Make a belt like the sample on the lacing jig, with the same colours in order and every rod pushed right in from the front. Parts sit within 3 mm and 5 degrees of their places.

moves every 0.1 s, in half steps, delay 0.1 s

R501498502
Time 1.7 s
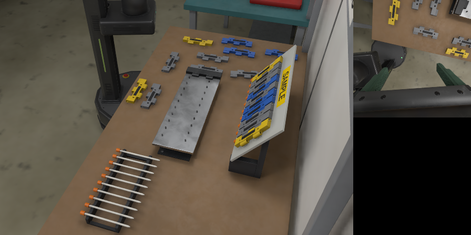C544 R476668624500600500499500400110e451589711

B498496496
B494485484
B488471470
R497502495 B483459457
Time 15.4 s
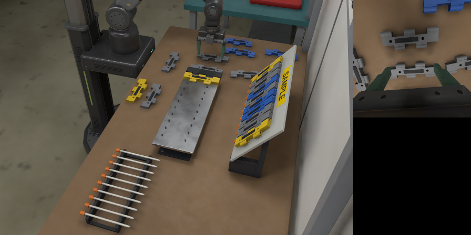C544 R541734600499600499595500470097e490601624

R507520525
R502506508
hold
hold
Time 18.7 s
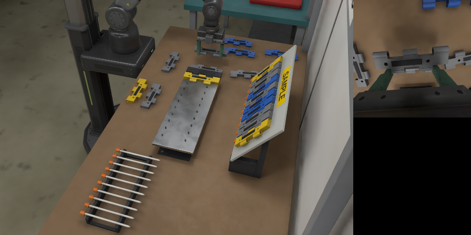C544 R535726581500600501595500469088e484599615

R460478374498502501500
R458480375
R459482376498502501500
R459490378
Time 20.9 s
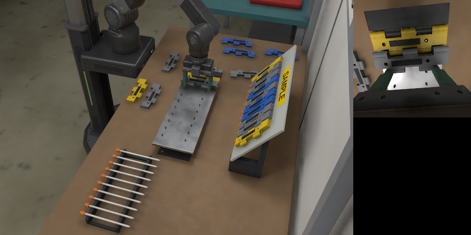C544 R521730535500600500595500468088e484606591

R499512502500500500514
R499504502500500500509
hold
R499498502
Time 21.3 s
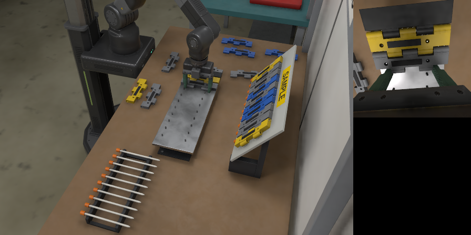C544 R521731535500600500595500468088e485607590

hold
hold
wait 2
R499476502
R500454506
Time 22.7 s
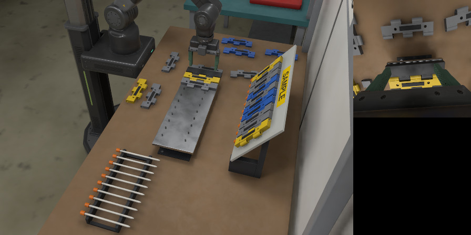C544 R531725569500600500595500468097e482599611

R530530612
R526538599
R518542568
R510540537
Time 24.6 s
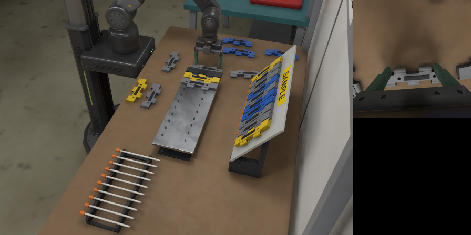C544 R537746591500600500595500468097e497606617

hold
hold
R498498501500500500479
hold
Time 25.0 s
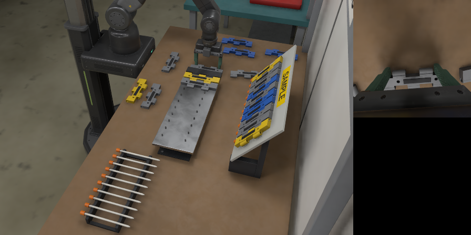C544 R537746591500600500595500468097e498607617

hold
hold
hold
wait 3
R497468497
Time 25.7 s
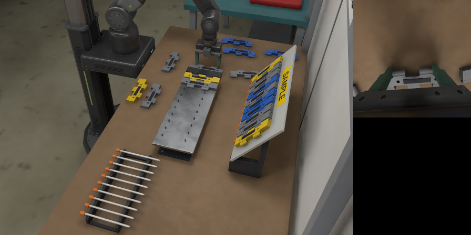C544 R537746591500600500595500468088e498607617

R495434489
R487408468499504498500
R484404448500514500500
R482424441500544500500
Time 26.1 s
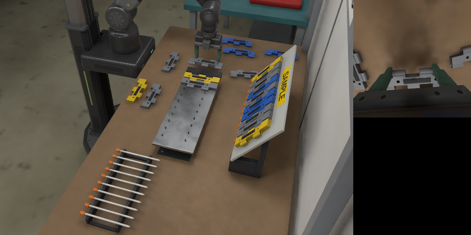C544 R534727583500600500592500460088e485599617

R483456444500574500500
R484476448500588500500
R485486452501592502500
R485490452499592502500
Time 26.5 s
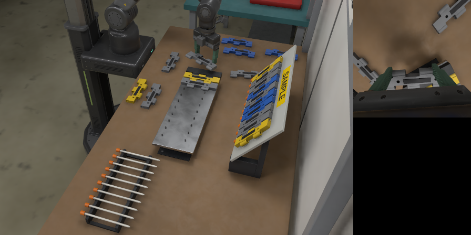C544 R531722572500600501549501413088e480598613

R485494450498592501500
R484494448500592500500
R482494449500592500500
R482494449500592500500
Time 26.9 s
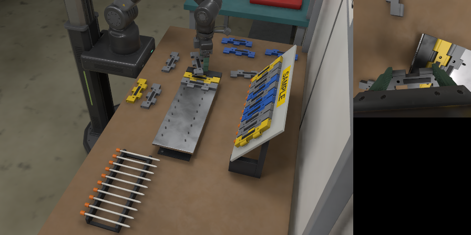C544 R528721561500600500482500402088e479599608

R484494448500592500500
R484494448500592500500
R484494448498592501500
R481496445498590501500
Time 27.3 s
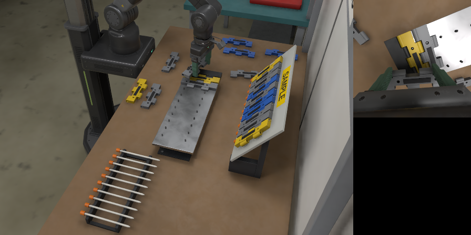C544 R525720549500600500424500435088e479600603

R480496441500588500500
R480496439500590500500
R481498437500592500500
R481504437500590500500
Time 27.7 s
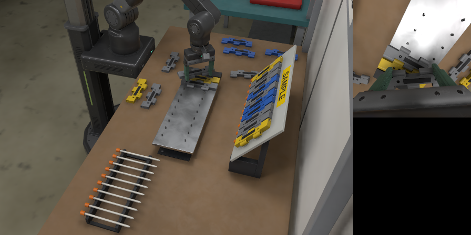C544 R521720536500600500400500496088e479602596

R480510441500584500500
R483522453498558501500
R489528466498528501500
R493520483
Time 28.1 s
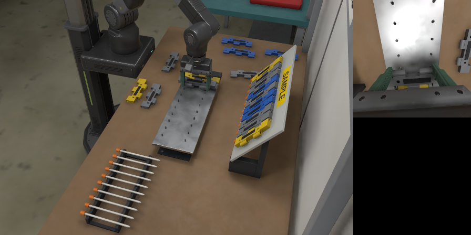C544 R518725527500600500405500531088e481607588

R497506497499502498500
hold
hold
hold
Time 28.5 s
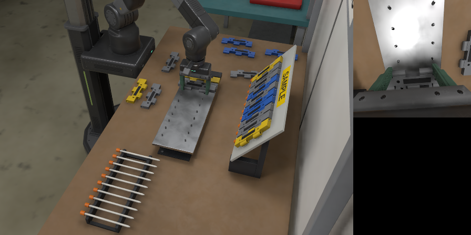C544 R518726526501600500405501532088e481607587

hold
hold
R499496504
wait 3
R499504502
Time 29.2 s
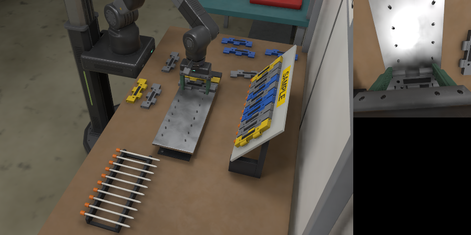C544 R518725526501600500405501532088e481607587

R498510501
R498516501
R499518502
R497516503
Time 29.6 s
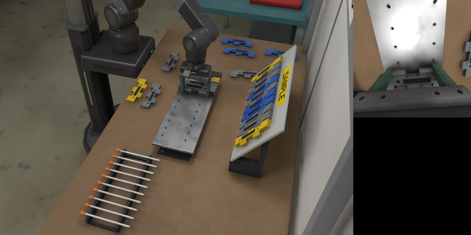C544 R518729526501600500405501532088e483608586

R499510502500500500514
R499504502500500500509
hold
hold
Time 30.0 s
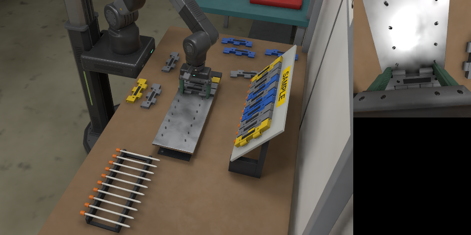C544 R518731526501600500405501532102e483609585

hold
hold
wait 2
R499476502
R500456506
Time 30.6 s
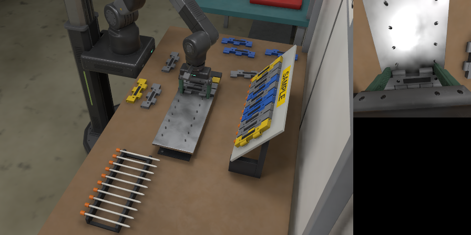C544 R518729526501600500405500532097e483608586

R508452523
R521462546
R537478577
R550492603
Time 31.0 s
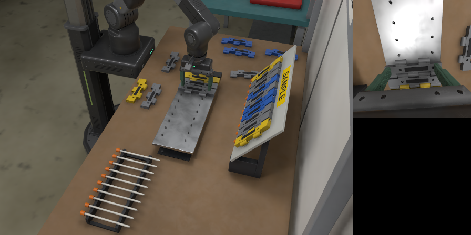C544 R522721535501600500405501532097e481604594

R558504615
R558508617
R558510617500498500500
R556512617
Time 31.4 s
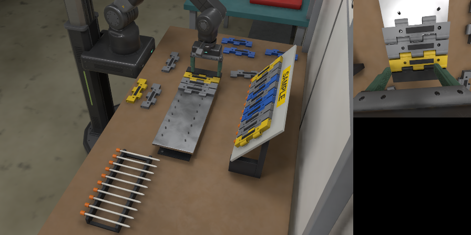C544 R535723559500600499405500532097e485601606

R556512617
R556512617502498499500
R558512617
R558512617
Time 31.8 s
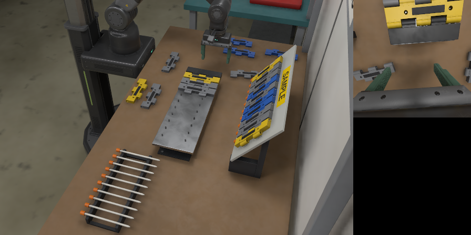C544 R546725581500600499405500530097e490602617

R558512617
R558512617502498499500
R558512617
R558512615
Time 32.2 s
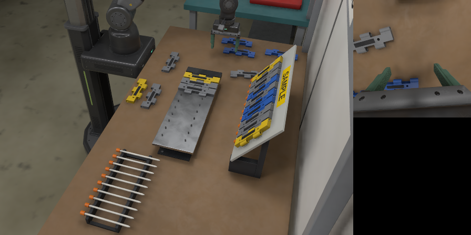C544 R558728606499600500405500530097e497605628

R558512615
R558512615499498498500
R557514613
R554518608502498499500
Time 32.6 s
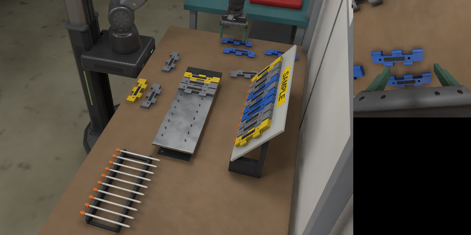C544 R572731634500600499404500529097e504610641

R543524584
R527526555
R513516526
hold
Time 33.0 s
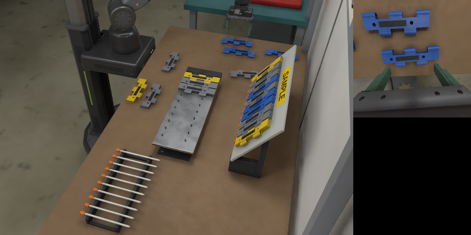C544 R579736647499600500404500528097e510616648

R498498499
hold
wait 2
R497498497
R497498495
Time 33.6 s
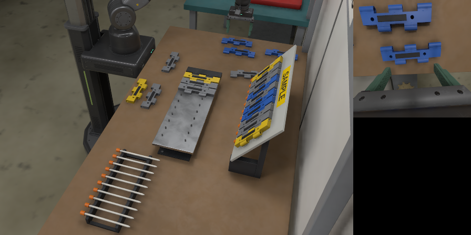C544 R579736647500600500404500528097e510616648

hold
hold
hold
R496518499
R496538499
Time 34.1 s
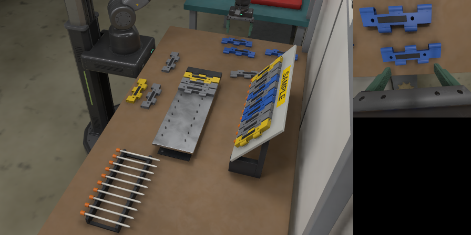C544 R579738647500600500404500528097e510617647

R496546499
R498538499
R498520499
hold
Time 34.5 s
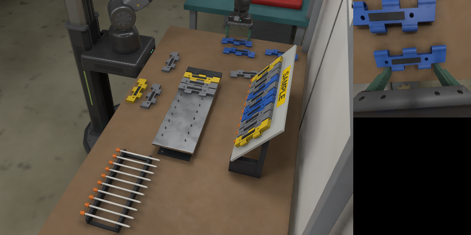C544 R578746647500600500404500528097e514620648

hold
R498498499500502500479
hold
hold
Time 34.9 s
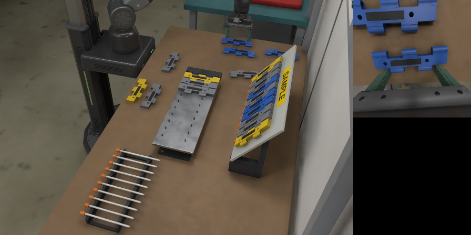C544 R578746647500600500404500529097e514620648

hold
hold
hold
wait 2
R493470489
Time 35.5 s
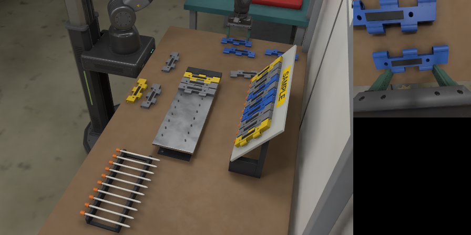C544 R578746647499600500404499529088e514620648

R486442473499496498500
R469432440499486498500
R453444411500472500500
R447458394501452502500
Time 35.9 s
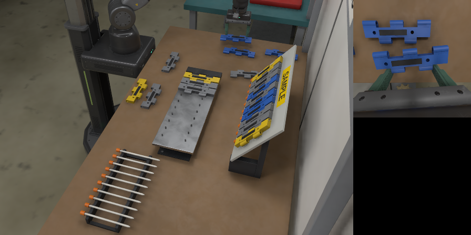C544 R573734635501600500402501519088e505612641

R443470389499436502500
R444480391498424501500
R444482393498416501500
R445482395498410501500
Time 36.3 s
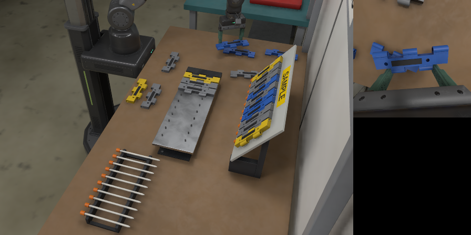C544 R562729612500600500406500465088e498605630

R445482395498408501500
R445482395498408501500
R447482394498410501500
R447482394499410502500
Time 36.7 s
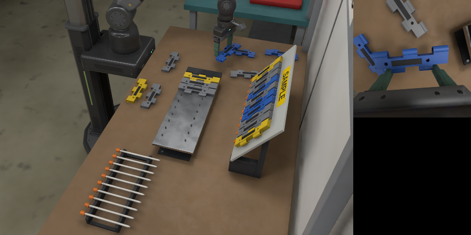C544 R550726589501600500448500414088e491602619

R447482394499408502500
R447482394498408501500
R445482395500410500500
R445482397498410501500
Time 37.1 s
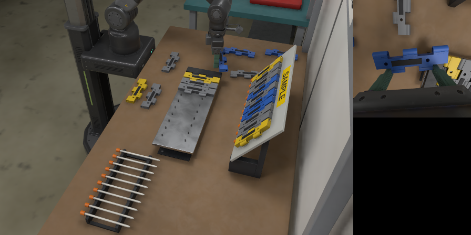C544 R539722567500600500513500401088e485601609

R447482396498408501500
R447482396498408501500
R447484394498410501500
R444484391498418501500
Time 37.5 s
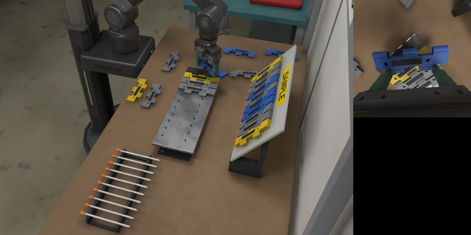C544 R528719544500600500572500431088e481602599

R444486391499430498500
R445502395500448500500
R452520405498464501500
R468536436498482501500
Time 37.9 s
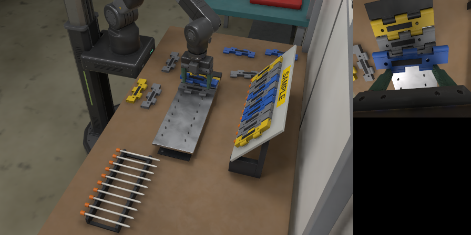C544 R517719521500600501594500465088e479606587

R483542467
R494528491
R496510501
hold
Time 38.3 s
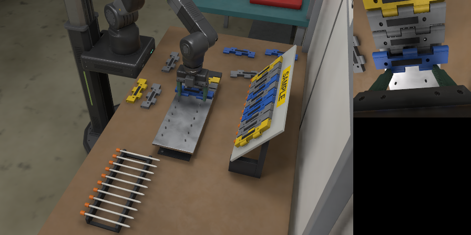C544 R515726517500600500594500467088e481610582

R499498502
hold
hold
R500496506
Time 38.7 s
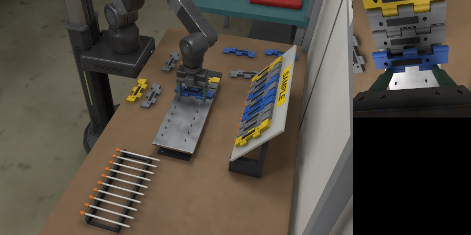C544 R515726517500600500594500467088e481610582

hold
R502498506
hold
R499498502
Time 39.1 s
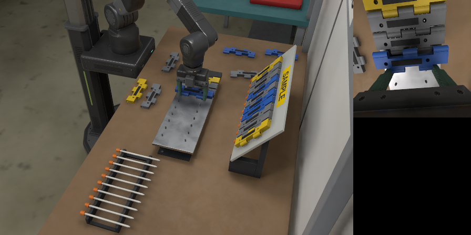C544 R515726517500600500594500467088e481610582

hold
R499500502500498500500
R498506501
R498514501
R499518502
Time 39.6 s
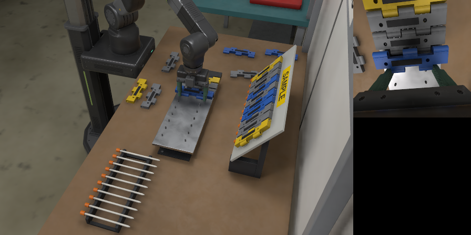C544 R515727517500600500595500468088e482610581

R499518502
R499512502
R499506502499500498514
R499502502499500498509
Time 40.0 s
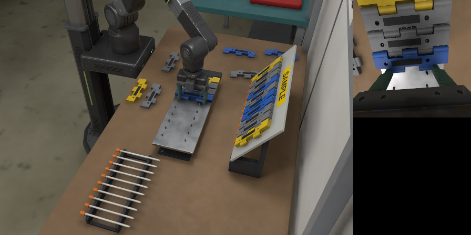C544 R515731517500600500595500468088e483612580

hold
hold
hold
hold
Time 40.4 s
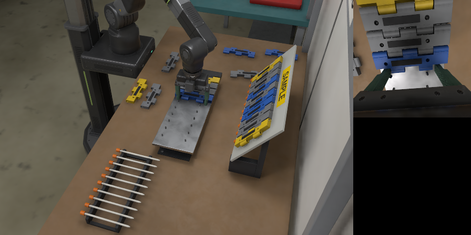C544 R515731517501600500595499467097e483612580

hold
hold
R499474502
R498454507
R494450524500506500500
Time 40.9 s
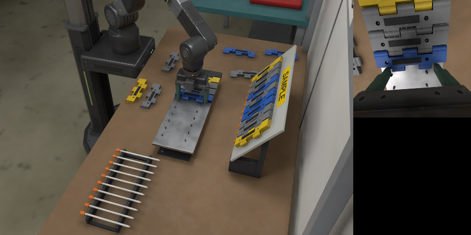C544 R515726517501600500595499467097e481610582

R492462548500514500500
R486474580500532500500
R481486608500550500500
R480496619500562500500
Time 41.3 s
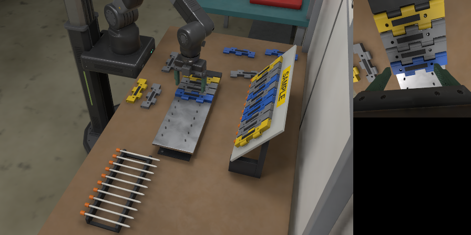C544 R512721533501600500585499447097e475602594

R480502619501568502500
R479504622502576501500
R477504624502582499500
R478506626500586500500
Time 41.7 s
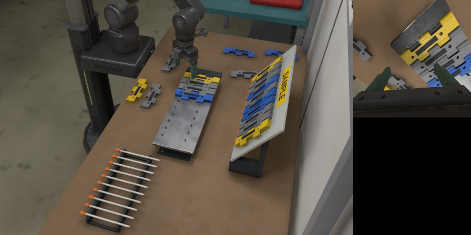C544 R508722558500600500545499410097e469595608

R478506626500586500500
R478508626502582499500
R479514622502574499500
R480532613502558499500
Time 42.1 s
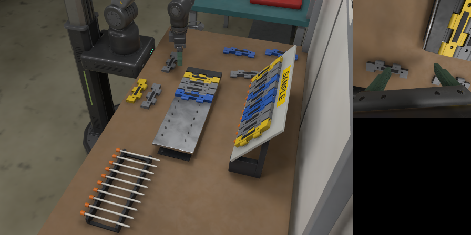C544 R503725588500600499481499402097e461591621

R485548597502540499500
R490556565502520499500
R496554532502506499500
R499534511
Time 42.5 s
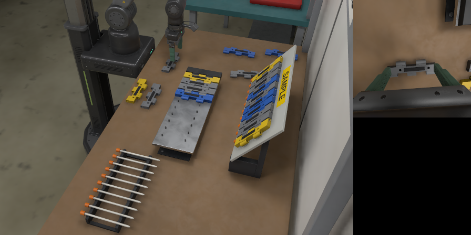C544 R500735599500600499468499405097e469593624

R499512502502500499500
hold
hold
hold
